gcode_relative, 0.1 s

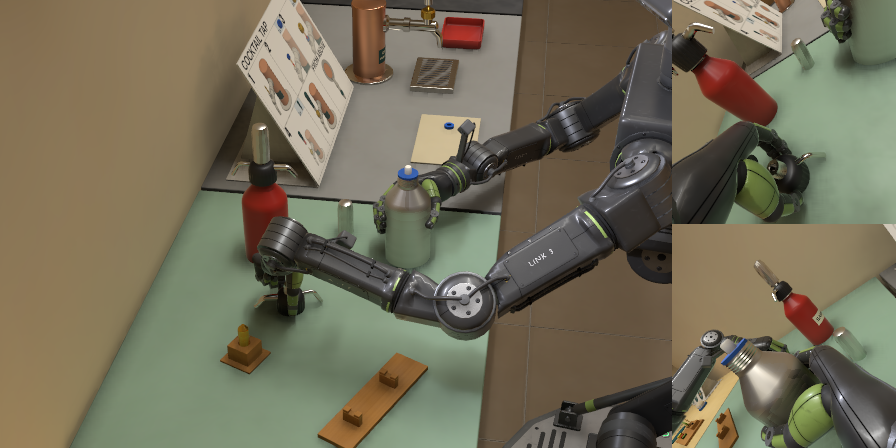R 440 105 89, -12 98 -14, 99 12 0, 67, tips 15 6 124, 21 87 125, 4 88 125, -12 89 122, -27 94 107. L 593 292 21, -1 0 -100, -48 88 0, 42, tips 15 -17 124, 24 -74 125, 6 -74 125, -10 -40 65, -21 -39 59. Base. Camera 25 1679 1226, 27 -77 -57, -95 -31 -2

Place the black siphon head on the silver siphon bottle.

T1 G91 G1 X0.0 Y0.0 Z0.0 A0.0 B0.0 C0.0 S51.5
T2 G91 G1 X0.0 Y0.0 Z0.0 A0.0 B0.0 C0.0 S25.1
T2 M100 (thumb) 0.1 -5.1 -4.4
T2 M100 (index) -1.0 3.5 -1.2
T2 M100 (middle) -1.0 2.5 -1.4
